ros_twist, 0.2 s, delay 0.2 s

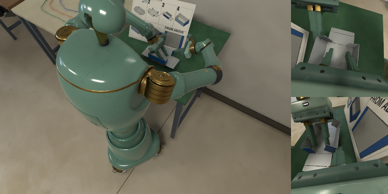R 526 -68 47, -17 84 -51, 98 20 0, 0. L 453 -33 47, 1 -61 -79, -100 -1 -1, 40. Base. Camera -255 -436 942, 38 33 -86, 57 -82 -6

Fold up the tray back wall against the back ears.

right_twist: {linear: {x: -0.026, y: 0.005, z: 0.011}, angular: {x: 0.02, y: 0.03, z: 0.07}}
right_gripper: {position: 0.000}
left_twist: {linear: {x: 0.000, y: 0.000, z: 0.000}, angular: {x: 0.00, y: 0.00, z: 0.00}}
left_gripper: {position: 0.040}
cmd_vel: {linear: {x: 0.000, y: 0.000}, angular: {z: 0.00}}
